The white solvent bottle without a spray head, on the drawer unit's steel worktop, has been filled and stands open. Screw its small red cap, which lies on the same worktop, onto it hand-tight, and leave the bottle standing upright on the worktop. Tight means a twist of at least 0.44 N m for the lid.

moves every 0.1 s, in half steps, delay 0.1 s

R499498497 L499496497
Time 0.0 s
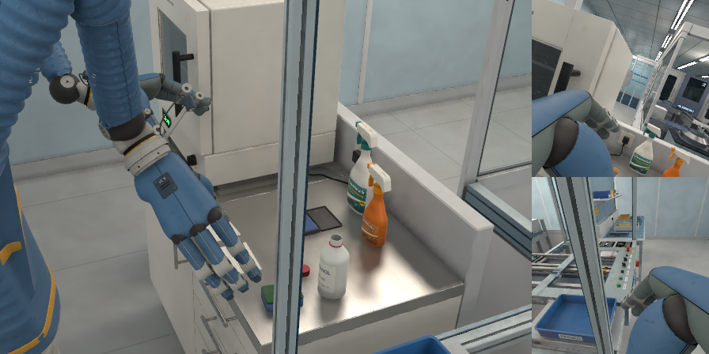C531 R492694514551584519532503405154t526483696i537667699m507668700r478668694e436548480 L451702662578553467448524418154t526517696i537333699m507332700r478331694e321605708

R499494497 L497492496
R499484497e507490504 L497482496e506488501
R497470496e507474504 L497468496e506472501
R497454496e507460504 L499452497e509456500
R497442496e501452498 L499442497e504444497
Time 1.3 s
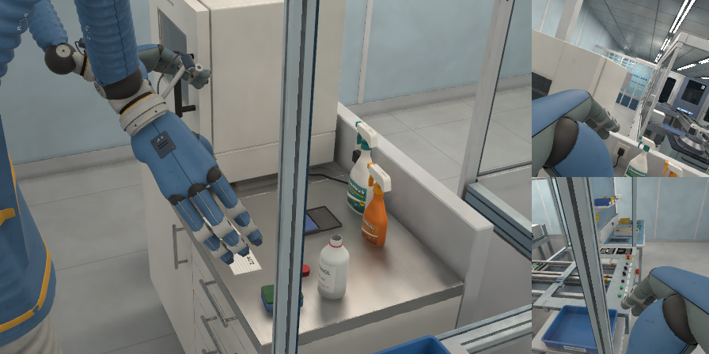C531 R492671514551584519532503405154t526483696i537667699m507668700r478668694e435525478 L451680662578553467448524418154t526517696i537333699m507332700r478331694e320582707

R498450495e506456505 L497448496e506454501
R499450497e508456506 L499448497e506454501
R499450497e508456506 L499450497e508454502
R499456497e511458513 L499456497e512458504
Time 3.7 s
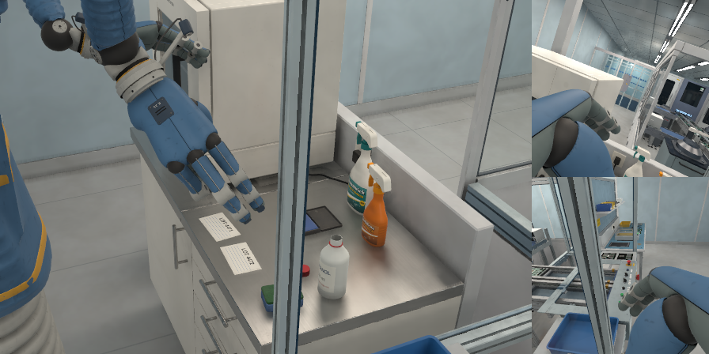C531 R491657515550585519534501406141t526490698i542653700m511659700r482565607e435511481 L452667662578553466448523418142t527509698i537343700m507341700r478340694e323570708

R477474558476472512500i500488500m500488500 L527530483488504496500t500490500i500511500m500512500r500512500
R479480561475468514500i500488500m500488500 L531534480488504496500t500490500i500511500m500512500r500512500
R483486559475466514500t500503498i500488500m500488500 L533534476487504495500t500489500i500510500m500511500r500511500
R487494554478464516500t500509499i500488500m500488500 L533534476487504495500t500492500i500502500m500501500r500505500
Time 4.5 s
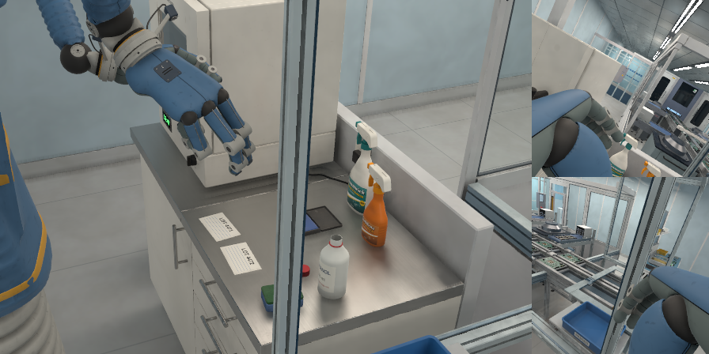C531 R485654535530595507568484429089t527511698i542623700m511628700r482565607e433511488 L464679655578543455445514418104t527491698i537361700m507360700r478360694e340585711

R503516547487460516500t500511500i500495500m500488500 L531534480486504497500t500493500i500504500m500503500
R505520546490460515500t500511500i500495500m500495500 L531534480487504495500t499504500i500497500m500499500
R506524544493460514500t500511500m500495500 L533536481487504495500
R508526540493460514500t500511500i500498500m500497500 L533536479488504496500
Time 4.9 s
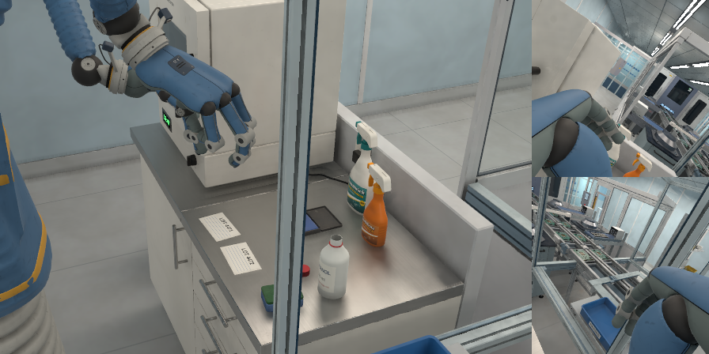C531 R485658544518598505585486450063t527526698i542614700m511616700r482565607e438514486 L470686652577537449442508419097t527486698i537363700m507362700r478360694e347592710

R511528540494458512500t500502500i500498500r500500499 L533534479488504496500
R514530539495458513500t501511498i499494499m500493498r500500496 L532534478488504496500
R513534536498458512500t500501500i499500500m500499500r500499500 L533536481488504498500
R515536535498458512500t500510499i500497499m500496499r500500499 L533536481489504499500
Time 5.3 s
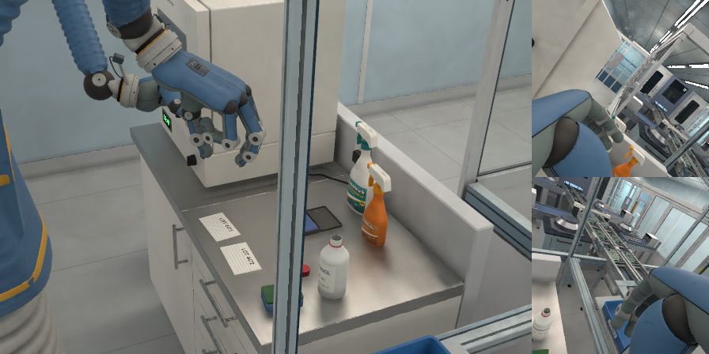C531 R487663551508600502596493474048t527536697i541609699m511610699r482565604e445518484 L476692648577530443440503420101t526488698i537362700m507361700r478360694e355600709

R517538536499458511500t499500501i501504501m500503501r500500502 L533536481490504497500
R520538535500458509500 L533536481490504497500
R520542535503458508500 L533536479490504497500
R520542535503458508500i500501500 L533534481490504497500
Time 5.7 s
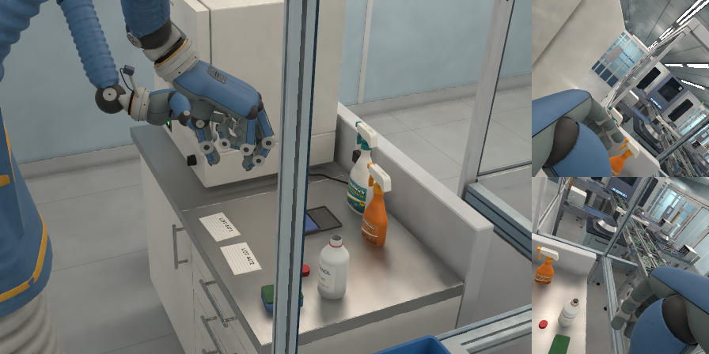C531 R490671559500600501600500501049t526538698i542612700m511612699r482565606e453524481 L483699645575524439437499422101t526488698i537362700m507361700r478360694e363607707

R521546533503456508500 L533534479492504498500
R524546533503456506500 L533534481493504496500
R524548533504456505500 L533536481493504496500
R525550534505458503500 L534536482495504497500
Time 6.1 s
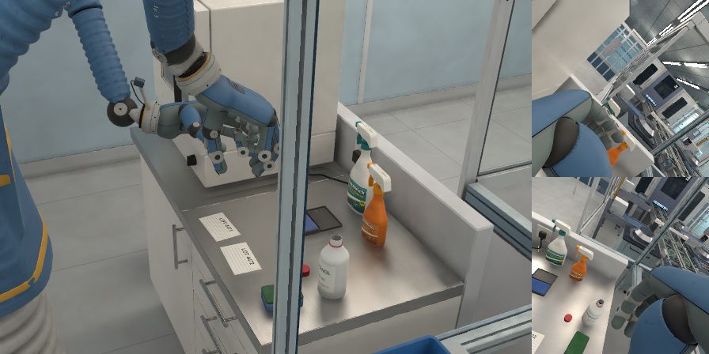C531 R494680566494600499596506529050t526537698i542613700m511613699r482565606e461531479 L489706642574518435434496425101t526488698i537362700m507361700r478360694e369615703

R527550535505458503500 L534536482494504499500
R527552535505458503500 L534534482496504500500
R528554533506458501500 L534534482496504500500
R528556533507458499500e552570509 L534534482498504499500
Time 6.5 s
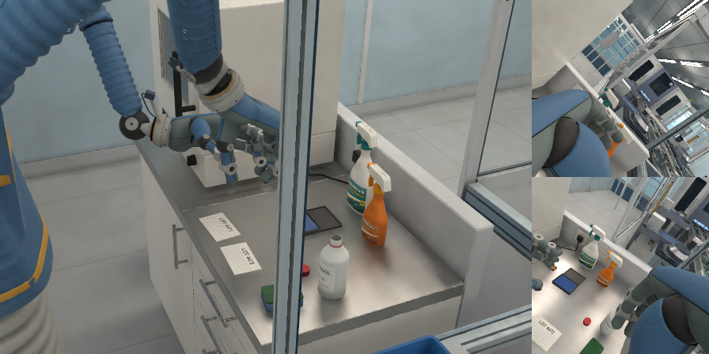C531 R499690573491600498584509554050t526537698i542613700m511613699r482565606e468540480 L495713639571514431431494428101t526488698i537362700m507361700r478360694e376622699

R531558532507458499500e549572514 L534534482
R532560533505458498500e547574522 L534534482500502500500
R534564534506458497500e542576531 L534532482500502500500
R535566536507458495500e540580539 L534534482502504501500
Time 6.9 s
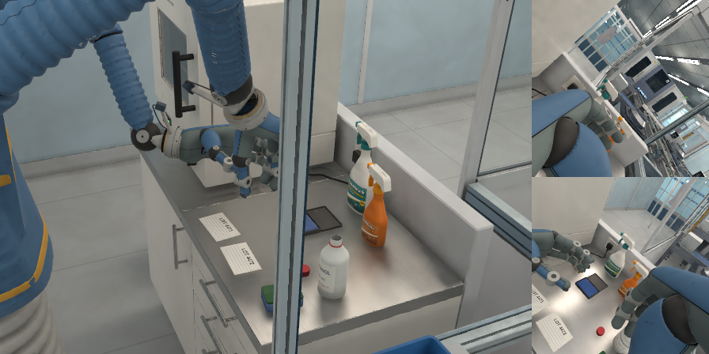C531 R505701579490600497566508575050t526537698i542613700m511613699r482565606e474550486 L502720636569512429429494430101t526488698i537362700m507361700r478360694e382629694

R537570537507458495500e539586543 L534534482504504500500
R540574539506458492500 L534534482506504501500
R545580539506458492500 L534532482506502501500
R548588543507458490500 L534532482508502502500
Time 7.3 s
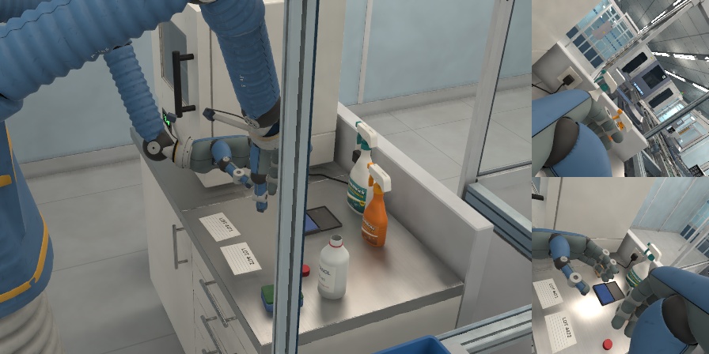C531 R512714587493600497542505590050t526537698i542613700m511613699r482565606e479562496 L508727633566513426426495433101t526488698i537362700m507361700r478360694e388634689

R549596544507462490500 L533530481508502502500
R551600545507468490500 L535530480508502502500
R554602544505476491500 L533532479509502505500
R555604542505484491500 L533532476509502505500
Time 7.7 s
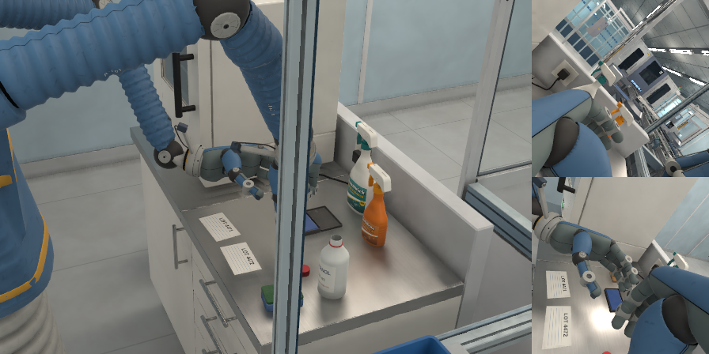C531 R522732595497600498519502598050t526537698i542613700m511613699r482565606e483582508 L515733630564516425424498435101t526488698i537362700m507361700r478360694e393639683

R553604541 L532530478510500503500
R550608538 L531530476510500503500
R545604535505502496500 L530530473508500502500
R532596526 L525524475505500503500
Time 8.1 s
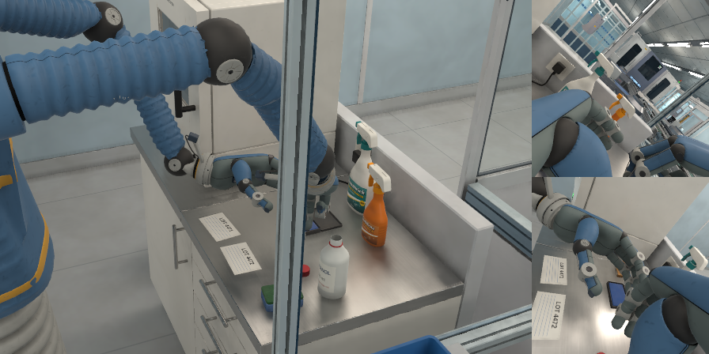C531 R532751603498600498513502599050t526537698i542613700m511613699r482565606e481607519 L521740626563520425423500436101t526488698i537362700m507361700r478360694e398643676

R518576516 L517518477
R507544508 L507508486
R500516500 L500502491502498501500
hold
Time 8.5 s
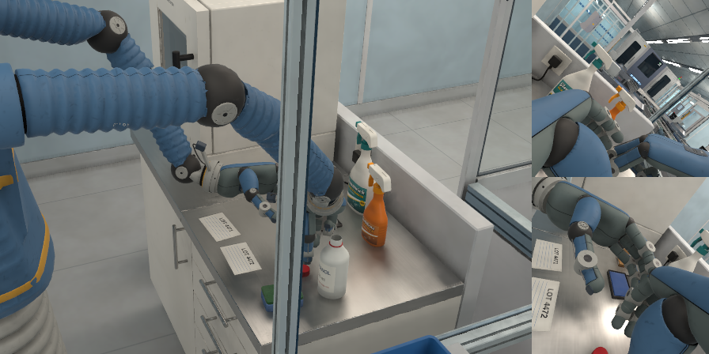C531 R536764606498600499513501599050t526537698i542613700m511613699r482565606e479621521 L524744623562522425423500436101t526488698i537362700m507361700r478360694e400645673

hold
hold
hold
L499496497
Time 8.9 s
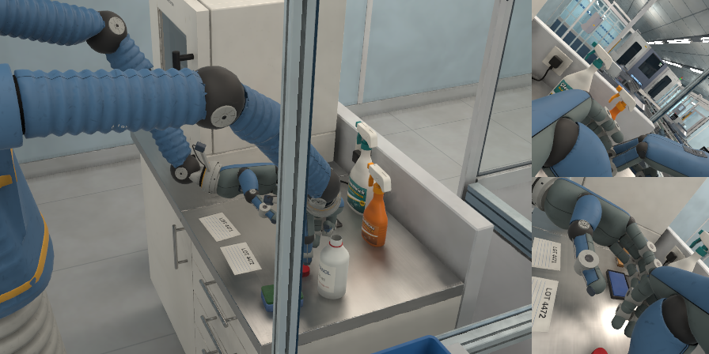C531 R536764607500600500513500599050t526537698i542613700m511613699r482565606e480620520 L524744623563522425423500436101t526488698i537362700m507361700r478360694e400645673

L498494495
L498492495
hold
hold
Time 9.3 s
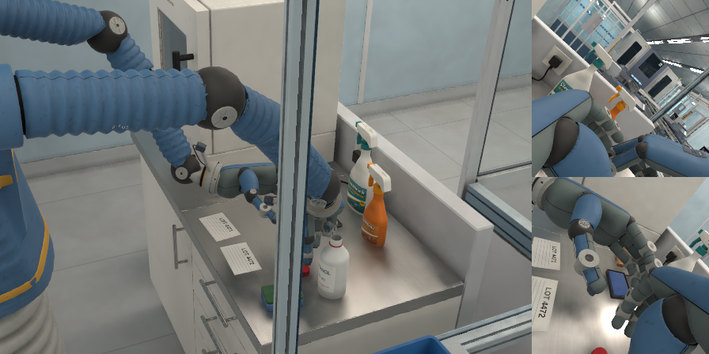C531 R536764607500600500514500599050t526537698i542613700m511613699r482565606e480620520 L524743623563523425423500436101t526488698i537362700m507361700r478360694e400645673

hold
R492512489500498500500t500501500i500499500
R486528484t500505499i499497499m500498499r500500499
R482546482500496500500t500503500i500497500m500497500r499500500
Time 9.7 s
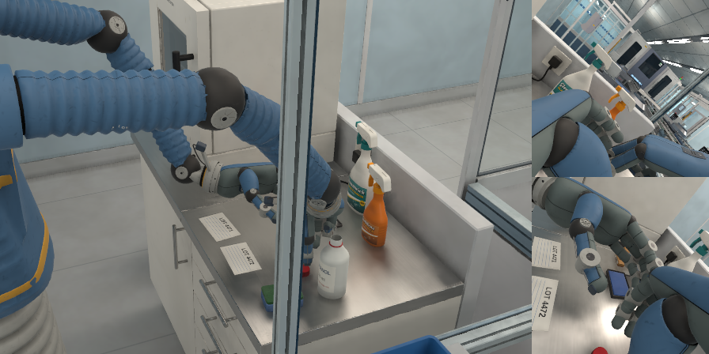C531 R535767606500600500513500599048t526539698i542612700m511612699r482565606e480622520 L524743623563522425423500436101t526488698i537362700m507361700r478360694e400645673

R487552486t500505499i500497499r500500499 L497496496
R491548491t501509498i500495499m500496499r500500496
R495538493t500499500i500500501m501500500r500500501
R497526494i500501501m500501501r500500502
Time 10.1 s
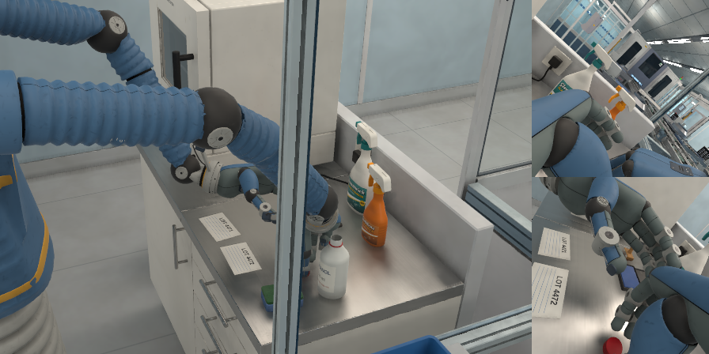C531 R534776605499600500511501599037t527546697i542608699m511608699r482565604e478632520 L524743623563523425423500436101t526488698i537362700m507361700r478360694e400645673

R497516494
R496506495
R495502493501500498500i500501500
hold
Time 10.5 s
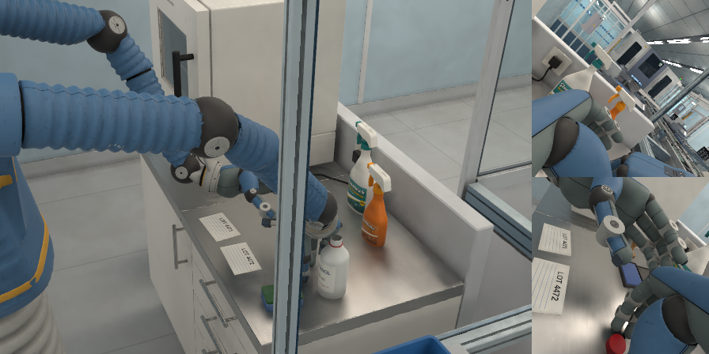C531 R534778605500600500511500599043t526541698i542608700m511610700r482565607e477635520 L524743623563522425423500436101t526488698i537362700m507361700r478360694e400645673

Ri500502500
Rt500499501
Rt500503501i500496500m500495500
R495500493t500511500i500488500m500488500
Rt500510498i499495499m500494498r500500498
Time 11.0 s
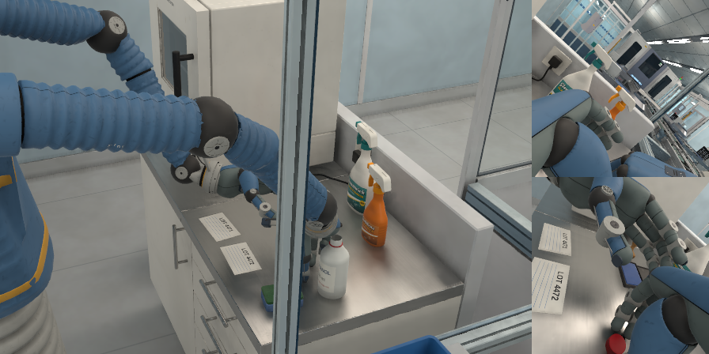C531 R534778604500600499511501599036t527543699i542605700m511604700r482565607e477634520 L524743623563522425423500436101t526488698i537362700m507361700r478360694e400645673

R496500495t501524494i499490497m500490496r500500495
Rt503530491i498487496m499487495
Rt503526492i498485496r500500495
Ri498485496r500500495
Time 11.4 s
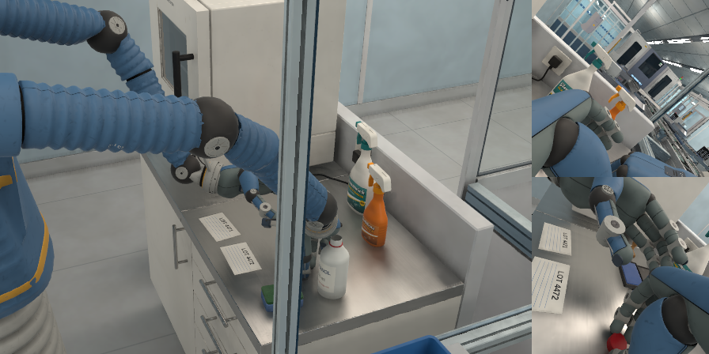C531 R534778605500600500511500599022t526552697i542602699m510598698r482565601e477635520 L524743623563523425423500436101t526488698i537362700m507361700r478360694e400645673

Ri498485496
Rr500501496
Rt503524493m500490496r500501496
Rt503523493i498486496m500491496r500501496
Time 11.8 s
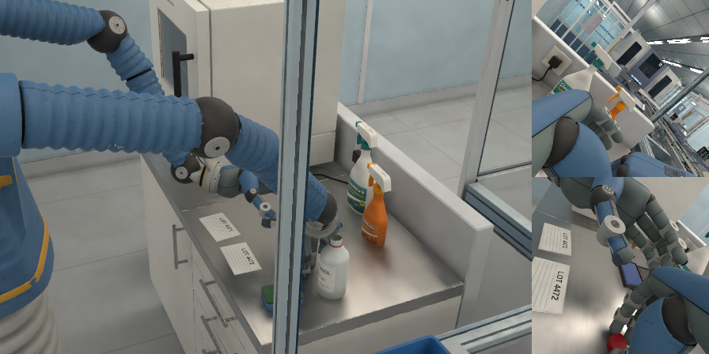C531 R534778605500600500511500599022t526552697i542601699m510598698r482566595e477635520 L524743623563522425423500436101t526488698i537362700m507361700r478360694e400645673

R495498493t503522493i498487496r500501496
R495496493t503520494m500492497
R495486493t502519494i498488496r500502498
R495470493m500493497r500502498
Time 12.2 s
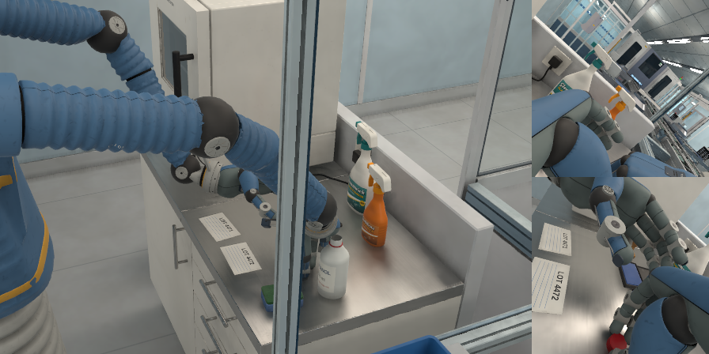C531 R534778605500600500511500599022t526552697i542601699m510598698r482567591e478634520 L524743623563522425423500436101t526488698i537362700m507361700r478360694e400645673

R498444495t502518495i498489497
R500422491e507444508
R501400489500502500500
R502386488499506502500 L498498495
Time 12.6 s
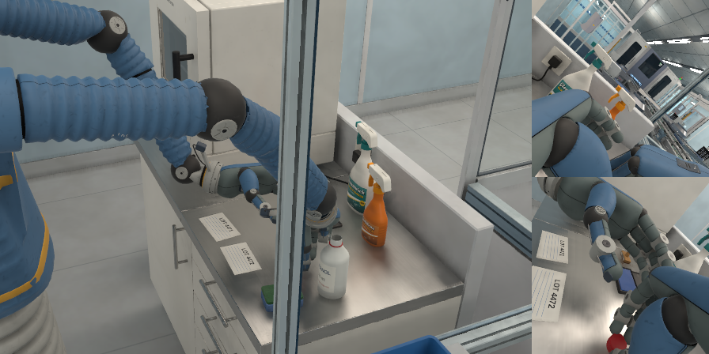C531 R534766604501600501512499599022t526551697i542601699m510598698r482569590e481620518 L524743623563522425423500436101t526488698i537362700m507361700r478360694e400645673

R506378485499512502500 L506504485
R510376481498516504500 L518514471
R516380474500522504500 L532526451500502500500
R523384469500528504500 L541534438
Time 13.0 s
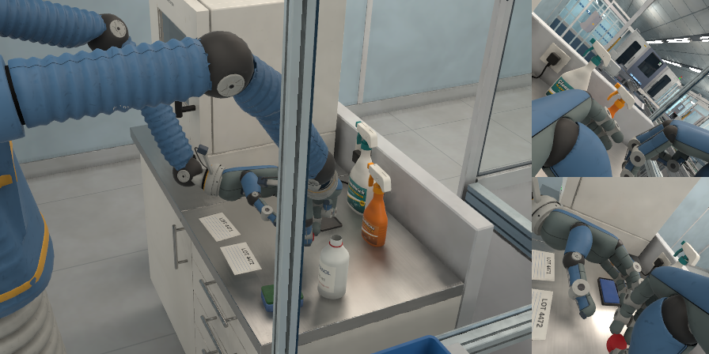C531 R536744603502600501521499598022t526551697i542601699m510598698r482569590e484597512 L527746619562522424423500437101t526488698i537362700m507361700r478360694e402648669

R528398463500534504500 L548538430500502500500e525570414
R533414459498538504500 L549536428
R534438457498542504500 L550536431502500501500
R534460457498542504500 L547534432502500501500
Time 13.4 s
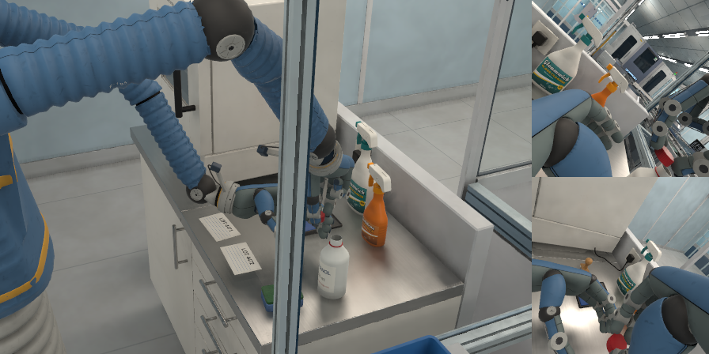C531 R542728597501600501543499590022t526551697i542601699m510598698r482569590e483581507 L537753606559521422420500440101t526488698i537362700m507361700r478360694e406659654

R535486455499542502500t503517495 L548530430502500501500
R534504457497540501500 L548524430500498500500
R528522460497536501500 L542516436
R521530468498530499500 L534512448
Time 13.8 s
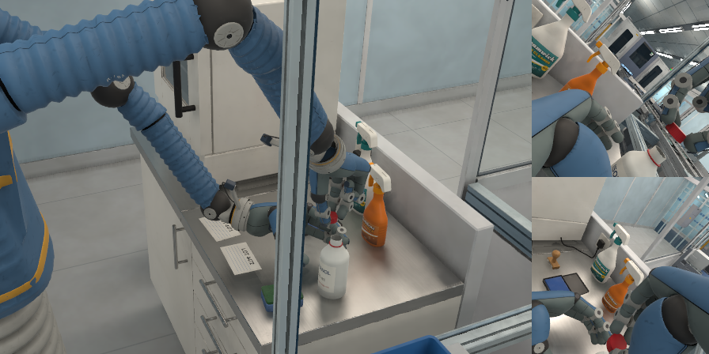C531 R548727590500600501565500576022t526551697i542601699m510598698r482569590e483578505 L545759594557520420418500442101t526488698i537362700m507361700r478360694e408670635

R515536476498520499500 L522506462
R506532485 L515500472
R499522493
L497492494
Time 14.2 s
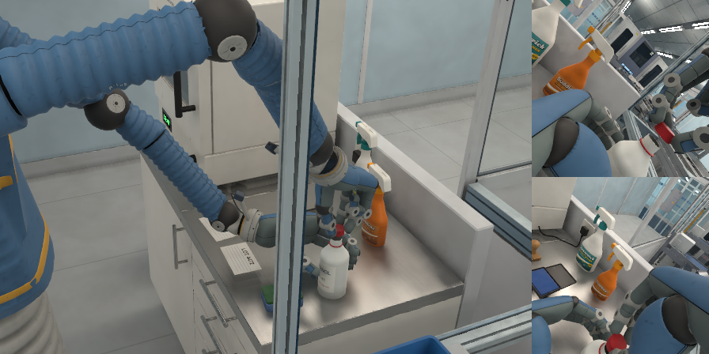C531 R551733586499600500571500570022t526551697i542601699m510598698r482569590e484583504 L550761588558520421419500441101t526488698i537362700m507361700r478360694e408676623

L489492499
hold
hold
R495500497 L487488502t500498500i500503500m500504500r500504500
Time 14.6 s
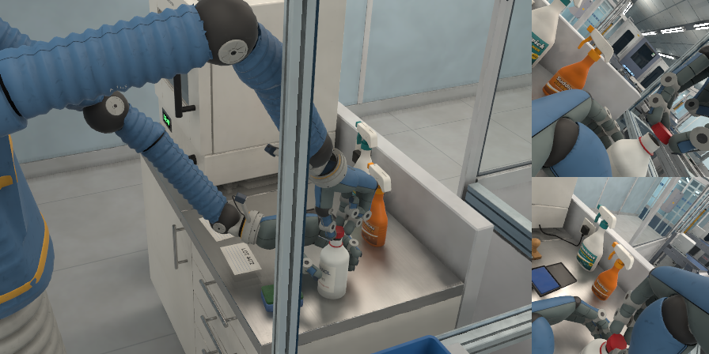C531 R551733586500600500571500570022t526551697i542601699m510598698r482569590e484584503 L551761588559521422420500440101t526488698i537362700m507361700r478360694e408676622

R495502497 L484488505t500497500i500504500m500505500r500505500
R494502499 Li500504500m500505500r500505500
R494502499 Lt500497500i500504500m500505500r500505500
R494502499 L487490500500502500500i500504500m500505500r500505500
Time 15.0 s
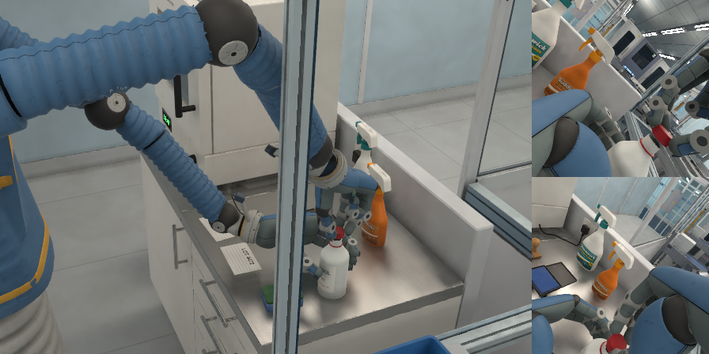C531 R551734587500600500571500570022t526551697i542601699m510598698r482569590e485584503 L550761589559521422420500440093t526486698i537366700m507367700r478366694e408675625

R493502496 Lt500497500i500504500m500505500r500505500
Lt500497500i500505500m500505500r500505500
Lt500497500i500505500m500505500r500505500
Lt500497500i500505500m500505500r500505500
